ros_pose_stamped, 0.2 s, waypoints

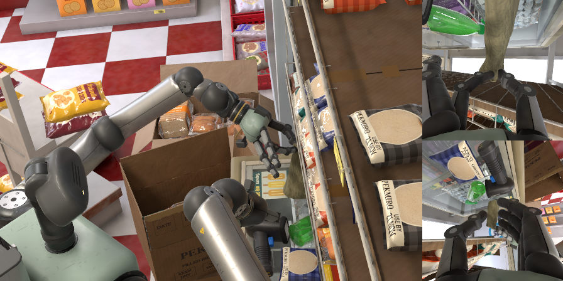R 416 -221 1007, 57 23 -79, -38 93 0, 19, tips 0 -19 145, 23 17 147, 0 18 147, -23 17 147. L 666 -115 988, 27 -84 -48, 95 31 -1, 2, tips 0 16 147, 23 -90 139, 0 -4 142, -23 -104 128. Camera -379 -1018 2109, 52 60 -61, 69 -71 -11
right_pose: {position: {x: 0.4163, y: -0.2209, z: 1.0074}, orientation: {x: -0.183, y: 0.927, z: 0.061, w: 0.321}}
right_gripper: {position: 0.0187}
right_thumb: {thumb_x: 0.0000, thumb_y: -0.0188, thumb_z: 0.1447}
right_index: {index_x: 0.0230, index_y: 0.0167, index_z: 0.1470}
right_middle: {middle_x: 0.0000, middle_y: 0.0175, middle_z: 0.1467}
right_ring: {ring_x: -0.0230, ring_y: 0.0170, ring_z: 0.1470}
left_pose: {position: {x: 0.6659, y: -0.1154, z: 0.9884}, orientation: {x: 0.503, y: 0.697, z: -0.304, w: 0.411}}
left_gripper: {position: 0.0020}
left_thumb: {thumb_x: 0.0000, thumb_y: 0.0157, thumb_z: 0.1471}
left_index: {index_x: 0.0230, index_y: -0.0899, index_z: 0.1387}
left_middle: {middle_x: 0.0000, middle_y: -0.0040, middle_z: 0.1422}
left_ring: {ring_x: -0.0230, ring_y: -0.1038, ring_z: 0.1277}

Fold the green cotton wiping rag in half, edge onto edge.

right_pose: {position: {x: 0.4163, y: -0.2214, z: 1.0073}, orientation: {x: -0.184, y: 0.927, z: 0.062, w: 0.321}}
right_gripper: {position: 0.0190}
right_thumb: {thumb_x: 0.0000, thumb_y: -0.0198, thumb_z: 0.1449}
right_index: {index_x: 0.0230, index_y: 0.0168, index_z: 0.1470}
left_pose: {position: {x: 0.6664, y: -0.1166, z: 0.9847}, orientation: {x: 0.518, y: 0.720, z: -0.272, w: 0.372}}
left_gripper: {position: 0.0000}
left_thumb: {thumb_x: 0.0000, thumb_y: 0.0106, thumb_z: 0.1454}
left_middle: {middle_x: 0.0000, middle_y: 0.0005, middle_z: 0.1398}
left_ring: {ring_x: -0.0230, ring_y: -0.1036, ring_z: 0.1276}
